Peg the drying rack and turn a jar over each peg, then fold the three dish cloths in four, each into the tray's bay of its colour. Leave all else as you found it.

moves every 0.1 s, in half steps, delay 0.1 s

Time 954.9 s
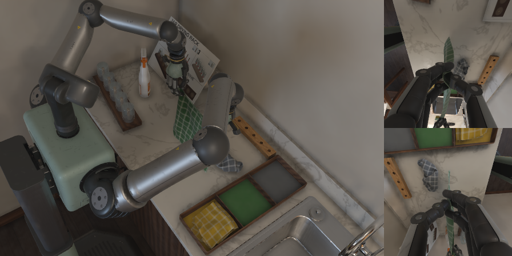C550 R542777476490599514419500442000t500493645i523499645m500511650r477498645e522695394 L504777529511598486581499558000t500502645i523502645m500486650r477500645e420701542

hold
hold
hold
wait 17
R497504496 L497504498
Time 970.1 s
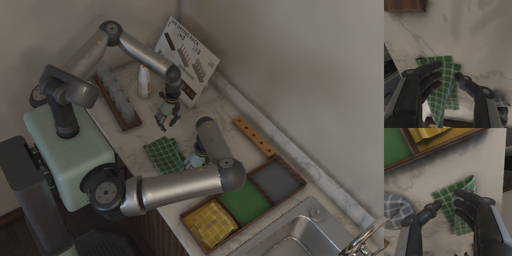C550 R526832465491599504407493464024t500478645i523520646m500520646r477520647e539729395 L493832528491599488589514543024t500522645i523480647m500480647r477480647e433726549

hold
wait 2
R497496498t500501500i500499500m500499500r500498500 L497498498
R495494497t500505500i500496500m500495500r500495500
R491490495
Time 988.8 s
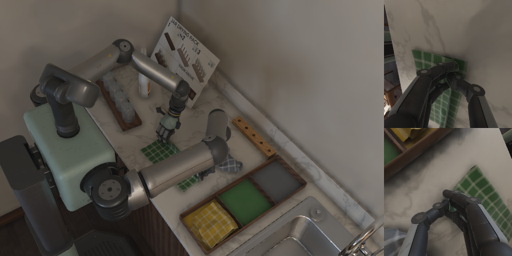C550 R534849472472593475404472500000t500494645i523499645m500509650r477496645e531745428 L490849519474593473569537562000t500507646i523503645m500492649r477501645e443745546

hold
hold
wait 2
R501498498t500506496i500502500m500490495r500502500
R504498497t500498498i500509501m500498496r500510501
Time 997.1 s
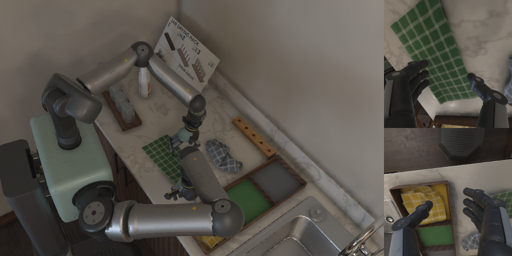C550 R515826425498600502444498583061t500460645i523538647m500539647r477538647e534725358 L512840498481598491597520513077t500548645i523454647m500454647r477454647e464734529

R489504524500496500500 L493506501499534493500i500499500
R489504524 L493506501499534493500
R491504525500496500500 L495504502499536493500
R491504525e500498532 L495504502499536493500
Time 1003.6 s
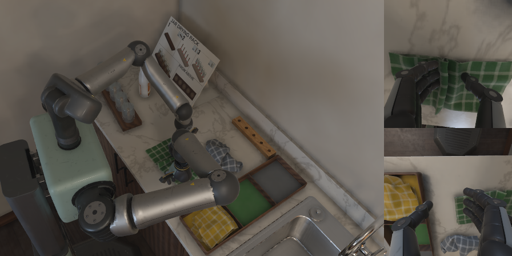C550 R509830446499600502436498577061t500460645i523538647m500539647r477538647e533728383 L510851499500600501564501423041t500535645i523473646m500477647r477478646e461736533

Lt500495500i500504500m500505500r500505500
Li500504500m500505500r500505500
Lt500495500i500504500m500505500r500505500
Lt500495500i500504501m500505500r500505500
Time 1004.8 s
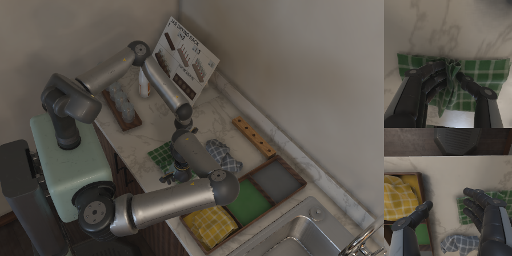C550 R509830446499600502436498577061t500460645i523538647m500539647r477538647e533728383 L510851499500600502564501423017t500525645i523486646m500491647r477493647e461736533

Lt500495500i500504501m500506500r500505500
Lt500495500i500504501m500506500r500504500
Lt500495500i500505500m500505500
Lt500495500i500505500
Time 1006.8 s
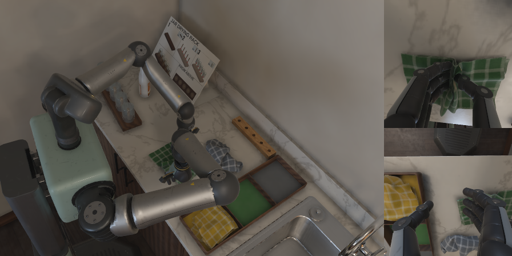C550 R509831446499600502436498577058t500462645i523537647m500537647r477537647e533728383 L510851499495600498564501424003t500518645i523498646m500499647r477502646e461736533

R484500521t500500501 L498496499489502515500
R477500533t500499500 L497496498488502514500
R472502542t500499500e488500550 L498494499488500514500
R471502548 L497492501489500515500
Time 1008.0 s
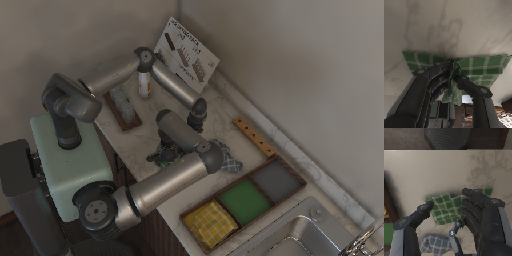C550 R495833472500600502436499577055t500463645i523535647m500535647r477535647e524731411 L510849499474595481563502423002t500517645i523499645m500498648r477502646e466739528

R487508532501500498500e480504532
R489506524504500497500e485506523
R491502516
R493500508
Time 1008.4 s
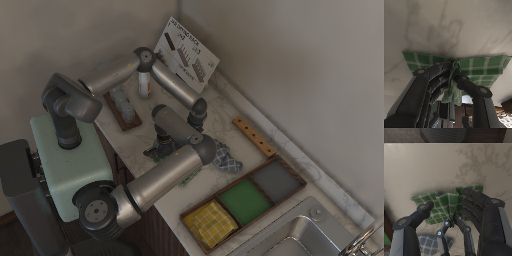C550 R492835481501600503436498577055t500463645i523535647m500535647r477535647e519732419 L510849499474595481563502423002t500517645i523499645m500498648r477502646e466739528

R497500501
hold
hold
hold
hold
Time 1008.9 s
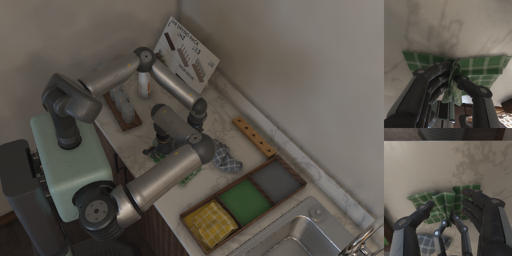C550 R492836482501600504436498577055t500463645i523535647m500535647r477535647e519733419 L510849499474595481563502423002t500517645i523499645m500498648r477502646e466739528

R501502498501500498500t500497500i500504500m500504500r500504500
R504508497502498497500t500493500i500507500m500507500r500507500
R505514498503496495500t500492500i500508500m500508500r500508500
R509518500504496493500
R507520499504498493500
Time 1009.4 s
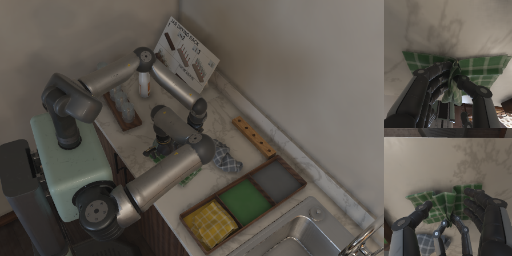C550 R493838482504600505434499576067t500457645i523542647m500542647r477542647e519734420 L510849499474595481563502423002t500517645i523499645m500498648r477502646e466739528

R505520498503498495500
R505520498503498495500
R506520501
R504522500502500497500
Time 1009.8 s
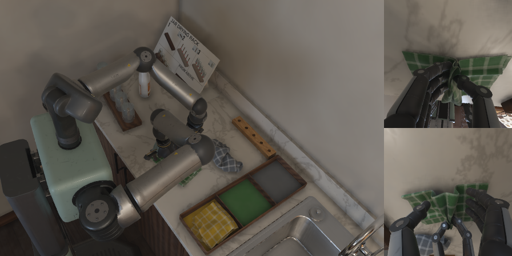C550 R494842483508599507434500575071t500455645i523543647m500543647r477543647e519736420 L510849499474595481563502423002t500517645i523499645m500498648r477502646e466739528

R503520499
R503518499
R501516498
R499510497
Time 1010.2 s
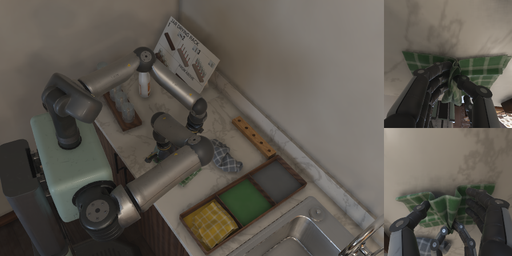C550 R495847483509599508434500575071t500455645i523543647m500543647r477543647e518739421 L510849499474595481563502423002t500517645i523499645m500498648r477502646e466739528

R501506498
hold
hold
hold
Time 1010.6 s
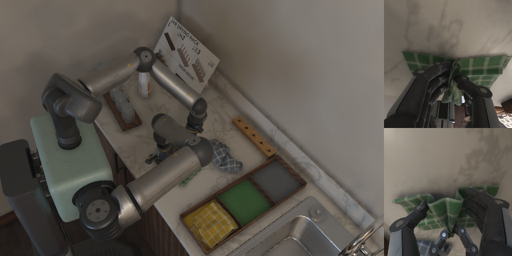C550 R496849483509599508434500575071t500455645i523543647m500543647r477543647e518740422 L510849499474595481563502423002t500517645i523499645m500498648r477502646e466739528

R498498499498500499500t500503500i500497500m500496500r500497500
R498498499497500496500t500505500i500495500m500495500r500495500
R498498499496500495500m500495500
R499498497496500495500t500505500i500495500m500495500r500495500
R499498497496500495500t500505500i500495500m500495500r500495500
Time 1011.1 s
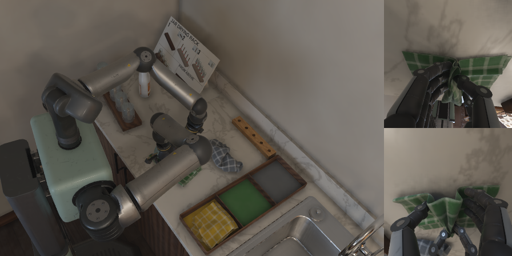C550 R496849484511599506434503575064t500458645i523540647m500540647r477540647e517740424 L510849499474595481563502423002t500517645i523499645m500498648r477502646e466739528

R499498497496502495500t500505500i500495500m500495500r500495500
Rt500505500i500495500m500495500r500495500
R499498497498500499500t500505500i500495500m500495500r500495500
Rt500505500i500495500m500495500r500495500
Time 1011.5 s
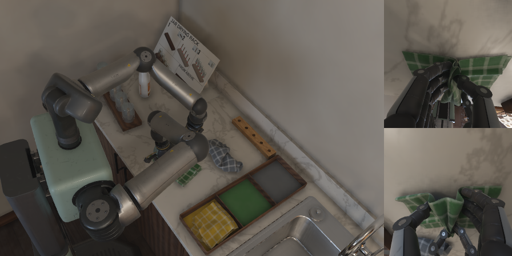C550 R496849484514599503434507575054t500463645i523535647m500534647r477535647e515740426 L510849499474595481563502423002t500517645i523499645m500498648r477502646e466739528

Rt500505500i500495500m500495500r500495500
Rt500505500i500495500m500495500r500495500
Rt500505500i500495500m500495500r500495500
Rt500506500i500495500m500495500r500495500
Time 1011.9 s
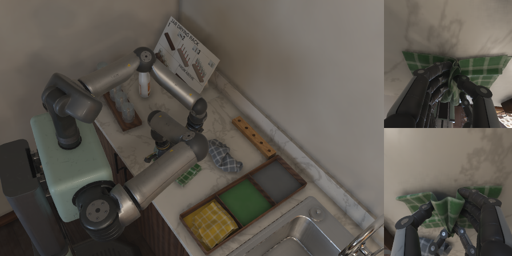C550 R496849483514599502434508575043t500468645i523529647m500529647r477529647e514740426 L510849499474595481563502423002t500517645i523499645m500498648r477502646e466739528

Rt500506500i500495500m500495500r500495500
Rt500506500i500495500m500495500r500495500
Rt500506500i500495500m500495500r500495500
Rt500506500i500495500m500495500r500495500
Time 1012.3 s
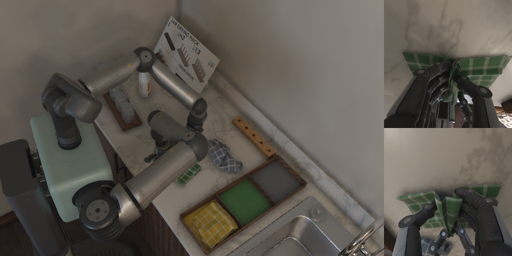C550 R496849483514599502434508575032t500474645i523524647m500523647r477523647e514740426 L510849499474595481563502423002t500517645i523499645m500498648r477502646e466739528

Rt500506500i500495500m500495500r500495500
Rt500506500i500495500m500495500r500495500
Rt500506500i500495500m500495500r500495500
Rt500506500i500495500m500495500r500495500
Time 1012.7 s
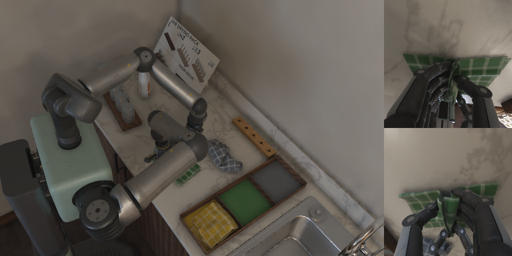C550 R496849483514599502434508575020t500480645i523518647m500518647r477518647e514740426 L510849499474595481563502423002t500517645i523499645m500498648r477502646e466739528

Rt500506500i500495500m500495500r500495500
Rt500506500i500494500m500495500r500495500
Rt500506500i500494500m500495500r500494500
Rt500506500i500494500m500494500r500494500
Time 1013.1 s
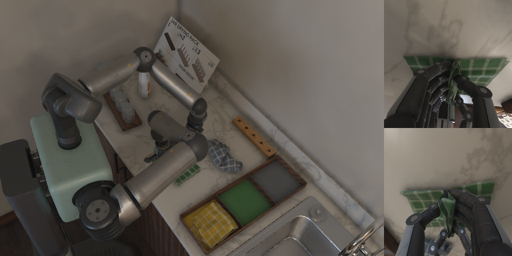C550 R496849483514599502434508575008t500486645i523512647m500512647r477512647e514740426 L510849499474595481563502423002t500517645i523499645m500498648r477502646e466739528

Rt500506500i500494500m500494500r500494500
Rt500507499i500494499m500493499r500494499
Rt500508499i500494500m500492499r500494500
Rt500503498i500494499m500496498r500494499
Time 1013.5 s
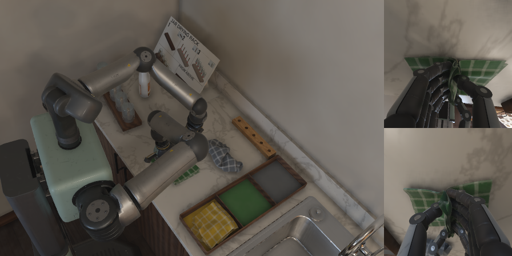C550 R496849483514599502434508575003t500489646i523506647m500510648r477507647e514740426 L510849499474595481563502423002t500517645i523499645m500498648r477502646e466739528

Rt500507497i500497499m500494498r500498499
Rt500511495i500495498m500491497r500496498
Rt500514495i500495498m500490497r500496498
hold
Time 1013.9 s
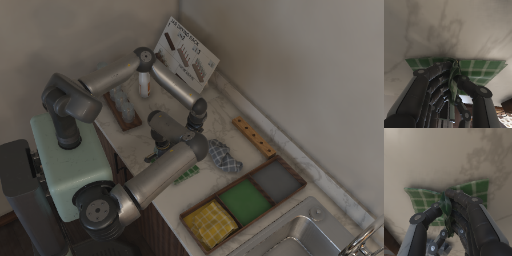C550 R496849483514599502434508575002t500490646i523503647m500510648r477504647e514740426 L510849499474595481563502423002t500517645i523499645m500498648r477502646e466739528

Rm500490496
Ri500497498
R499496497r500496498
R499490497503500499500 L498490499501498498500
R499482497504498500500 L497482498502496497500
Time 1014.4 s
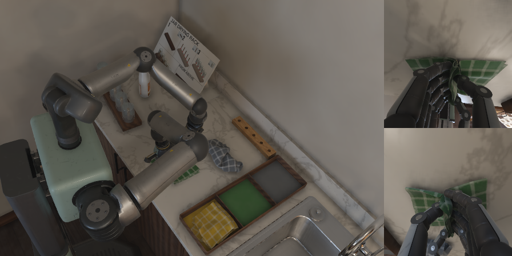C550 R496849484514599502434508575002t500491647i523501646m500511649r477503647e514740426 L510849499474595481563502423002t500517645i523499645m500498648r477502646e466739528

R497474496507496499500 L497472498503494495500
R497466494508494498500e511474481 L497464496504494493500
R498456492510494499500e511464476 L497454496505492491500
R499448493510492499500e514464471 L497448496508488491500
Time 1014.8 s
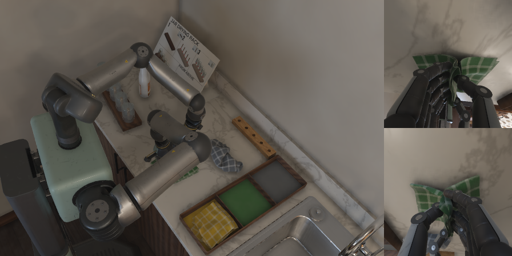C550 R496844483515599508432504573002t500491647i523501646m500511649r477503646e516736423 L510844499478596482566501425002t500517645i523499645m500498648r477502645e462736532

R502446492508490498500 L499448497507488492500
R506446490505488498500 L502446497503488495500
R510448487502488501500 L502446497501486498500
R511448485500486500500 L503446495501484498500
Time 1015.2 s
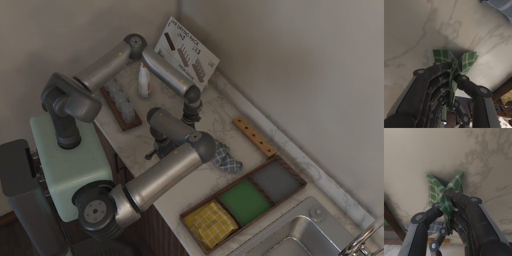C550 R496832482515598515427501568002t500491647i523501646m500511649r477503647e519728416 L510832499485598484573500431002t500517645i523499645m500498648r477502645e457729535

R511450485500484500500 L506448494503484499500
R513450485500484500500 L504450493502482501500
R517460482499482502500 L505460491500480500500
R521470482499478502500e509478464 L508470491500478500500
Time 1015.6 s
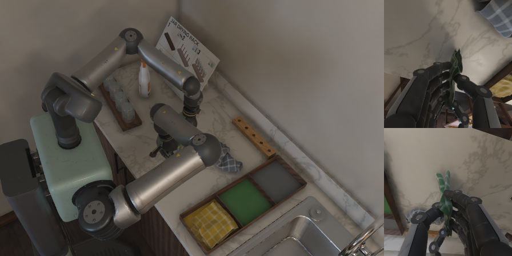C550 R499821480513598517419500559002t500492647i523501645m500511649r477503647e522721409 L511821498488598483581500441002t500517645i523499645m500498648r477502646e454724536

R524476481500478500500 L509478492500476500500
R524480481500478500500 L508482491500478500500
R524484481500478500500 L508484491500478500500
R523484483500478500500 L509484489500478500500
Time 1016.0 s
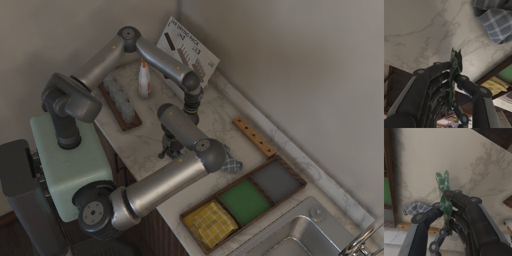C550 R506816476509598519410500543002t500492647i523500645m500511649r477503647e524716399 L513815496492598481591499458002t500517645i523499645m500498648r477502646e452723537

R523486483500478500500 L509488489502478501500
R528490483500478500500 L510492487502476501500
R529494482500478500500 L512494486500478500500
R530494483500478500500 L511494488500478500500
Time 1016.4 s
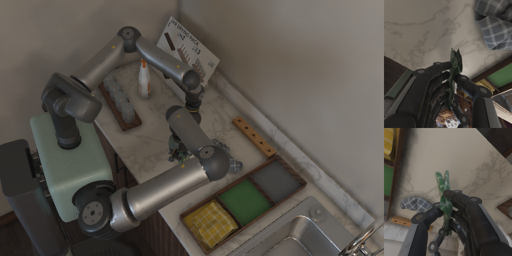C550 R511813474506598520404500529002t500492646i523500645m500511649r477503647e526715394 L515813495494598480596500472002t500517645i523499645m500498648r477502646e452723537

R529492484500476500500t500511495 L511494488500478500500
R528494483500476500500 L510496487500478500500
R527496485500478500500 L511498485500478500500
R528496486500478500500 L511498485500478500500e507504495
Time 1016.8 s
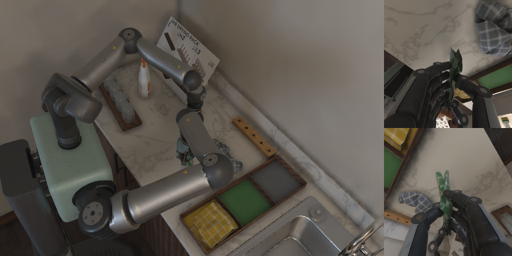C550 R517813470502598520401500511002t500492646i523500645m500511649r477503647e528715387 L518813492497598479599500488002t500517645i523499645m500498648r477502646e453725537

R527496488500478500500 L510498487500478500500e506500494
R527498488500478500500e501496487 L508498486501478498500
R527498488500478500500 L508498486501478498500
R527498488500478500500 L510498487500478500500
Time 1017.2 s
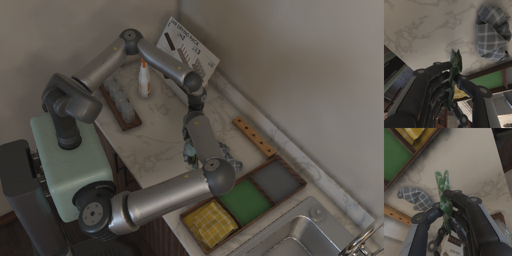C550 R524812468499598520400500494002t500492646i523500645m500511649r477503647e529715383 L521812489501598479600500505002t500517645i523499645m500497648r477502646e454725536

R526498490500478500500 L511498485500478500500
R526498490500480500500 L509498484500478500500
R525498491500478500500 L506500485500478500500
R525496493501478498500 L508498486500478500500
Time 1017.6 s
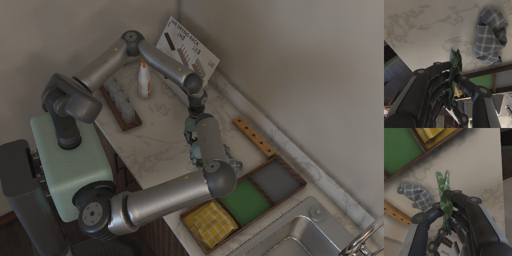C550 R530812466495598520403500478002t500492646i523500645m500511649r477503646e529715381 L524812487505598479597500522002t500517645i523499645m500497648r477502646e455726535

R521498491501480498500 L508498486500480500500
R518498492500484500500 L505498487500482500500
R515498494500486500500 L503500490501486498500
R512498495500488500500 L502498492501488498500
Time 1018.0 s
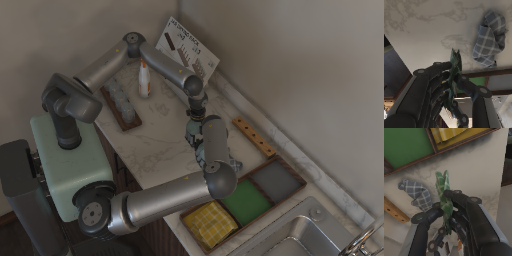C550 R536812464492598519408500462002t500492646i523500645m500511649r477503646e529714381 L526812484508598480592500539002t500517645i523499645m500497648r477502646e457728535

R508498498500492500500 L501498494500490500500
R505498498500494500500 L500498496500494500500
hold
R499498497
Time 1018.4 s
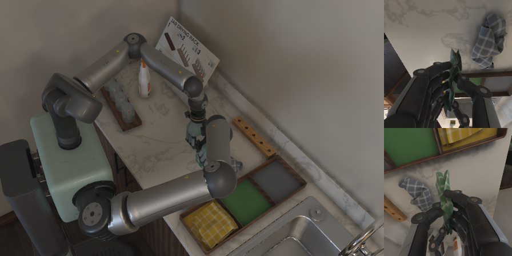C550 R538812464491598518410500456002t500492646i523500645m500511649r477503646e529714381 L527812483509598481590500544002t500517645i523499645m500497648r477502646e457728534

hold
L498498499
hold
hold
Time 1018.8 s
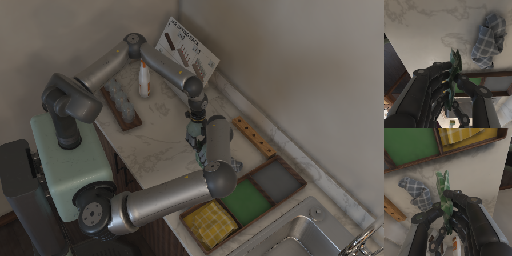C550 R538812464491598518410500456002t500492646i523500645m500511649r477503646e529714381 L527812483509598481590500544002t500517645i523499645m500497648r477502646e457728534

hold
hold
B501495501
B503486505
B505474509
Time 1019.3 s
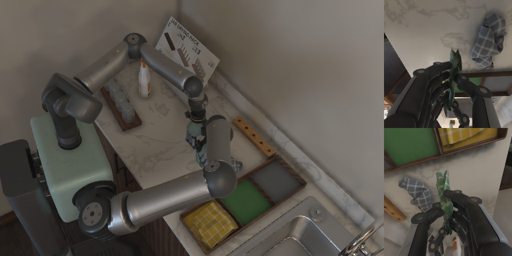C550 R538812464491598518410500456002t500492646i523500645m500511649r477503646e529714380 L527812483510598481590500544002t500517645i523499645m500497648r477502646e458728534

B506463512
B508453516
B510446518
B512440520
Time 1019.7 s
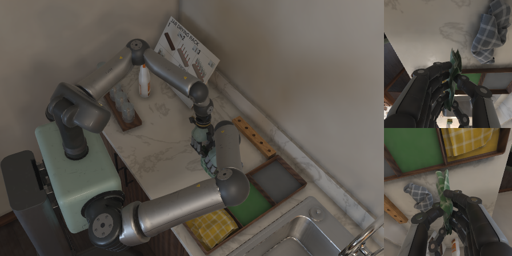C550 R546812456490598518412500453002t500492646i523500645m500511649r477503646e540714372 L534812474510598481588500547002t500517645i523499645m500497648r477502646e463728523

B513438521
B513437522
B512439521
B511441520
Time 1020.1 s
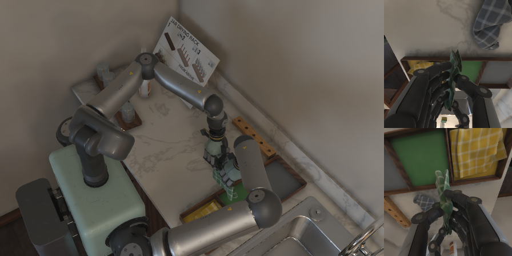C550 R560812443489598517415500447002t500492646i523500645m500511649r477503646e559714359 L547812460511598482585500553002t500517645i523499645m500497648r477502646e472728504

B510447518
B509455516
B507464513
B504474509
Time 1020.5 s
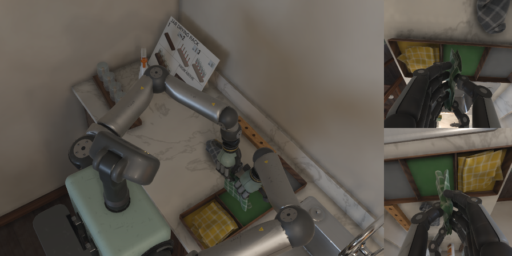C550 R573812431488598517418500443002t500492646i523500645m500511649r477503646e576714349 L559812448512598483582500557002t500516645i523499645m500497648r477502646e481728489

B502487504
hold
hold
hold
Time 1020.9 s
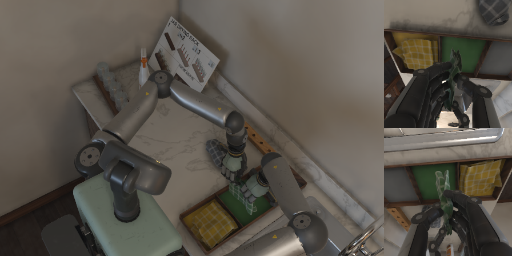C550 R577812429488598517419500441002t500492646i523500645m500511649r477503646e581714346 L562812445512598483581500559002t500516645i523499645m500497648r477502646e484728485

hold
hold
hold
hold
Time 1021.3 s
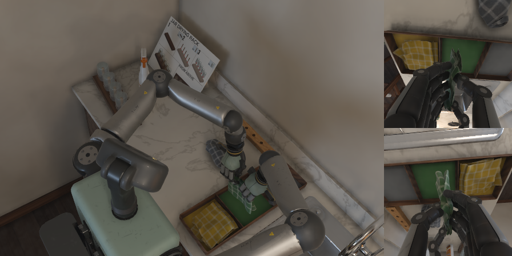C550 R576812429488598516419500441002t500492646i523500645m500511649r477503646e581714346 L562812446513598483581500559002t500516645i523499645m500497648r477502646e484728484

hold
R501498503501500498500 L503496504501500498500
R510498506502500497500 L509496508504500497500
R518498508505500496500 L517496510505500496500
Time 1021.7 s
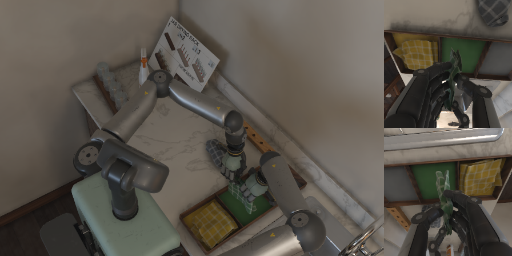C550 R576812429488598517419500441002t500492646i523500645m500511649r477503646e581714346 L562812446513598483581499559002t500516645i523499645m500497648r477502646e485728484

R525498512505500496500 L525494512506500497500
R533498514506500494500 L532492516507500495500
R539498517507500492500 L538492519508500493500
R539498520508500493500 L539492520508500493500
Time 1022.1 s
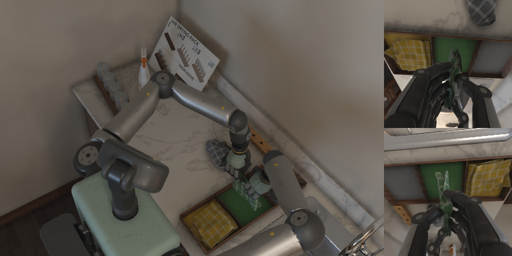C550 R583812433492598520419506441002t500492646i523500645m500511649r477503646e581715347 L569811450516598488581494558002t500516645i523499645m500497648r477502646e488727481

R539498520508500493500 L540492523511500492500
R539500520508500491500 L540492523511500492500
R539500520508500491500 L538492522508498493500
R537500521507500492500 L537496523507498492500
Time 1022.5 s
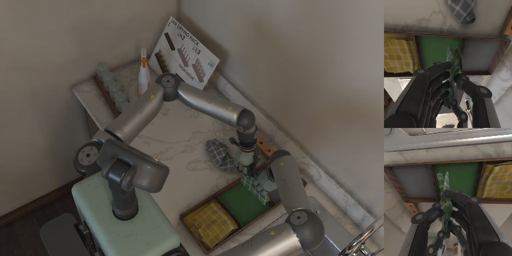C550 R592812437497597525420513442002t500492646i523500645m500511649r477503646e581717348 L577810455520598495581487558002t500516645i523499645m500497648r477502646e492726478

R537502523507500492500 L538500526507500492500
R536504525506500494500 L538504526507500492500
R536504525506500494500 L535504527506500494500
R536506525504500493500e493514528 L536506525504500493500
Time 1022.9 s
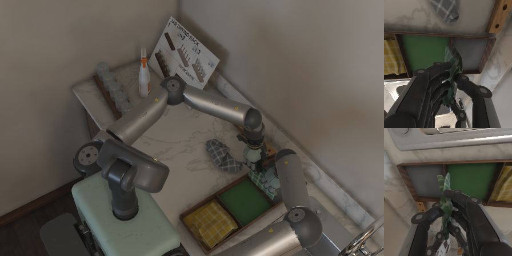C550 R600813443502596530421519442002t500492646i523500645m500511649r477503646e581719351 L586810461525597499579480557002t500517645i523499645m500497648r477502646e496727475

R536504525504502493500e491514532 L538506526505500491500
R536504525506500494500e493518528 L537506528505500491500
R534506526506500494500 L535506527504500493500
R534508526505500491500 L531514522506500494500
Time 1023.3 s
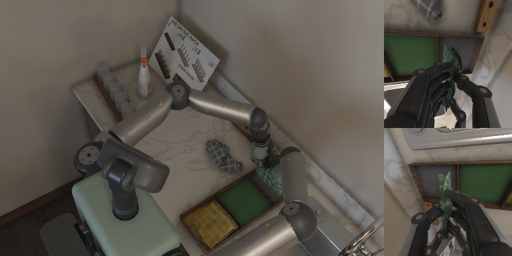C550 R609815449506594533422525443002t500492646i523500645m500511649r477503646e580722356 L595812467530595502578474556002t500517645i523499645m500497648r477502646e500729471

R530512524507500492500 L526522519507500492500
R519524515506500494500e508540511 L509532508505500491500
R503534502504500493500e513542501 L491538495504500493500
R487540490504500493500e514530492 L477538485504500493500
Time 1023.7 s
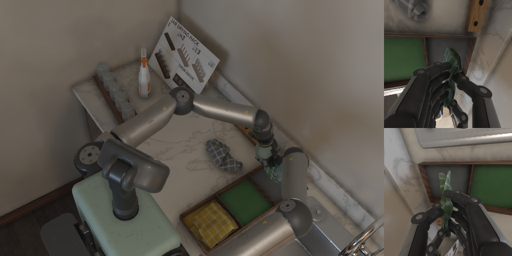C550 R616818454511593536423531444002t500492646i523500645m500511649r477503646e580727360 L601817471534594506577468555002t500516645i523499645m500497648r477502646e502733470

R475534484506500494500e514518483 L467530477503500495500
R468528475506500494500e515512477 L461524471503500495500
R465522473505500496500e512504475 L458520472503500495500e482502520
R461518471505500496500e511502476 L460518473503500495500
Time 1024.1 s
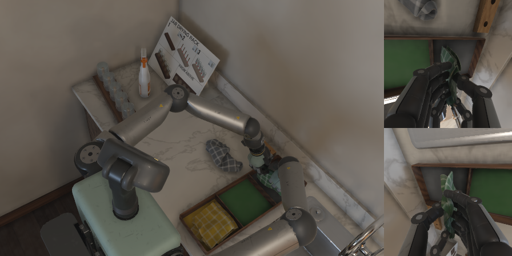C550 R612827451515591539425536445002t500492646i523500645m500511649r477503646e584731355 L595824467538592508576464554002t500516645i523499645m500497648r477502646e498736476

R463516472503500495500 L462518474502500497500
R463518472502500497500 L458520472502500497500
R463518472502500497500 L460520473502500497500
R463518472503502495500 L462520474504500497500
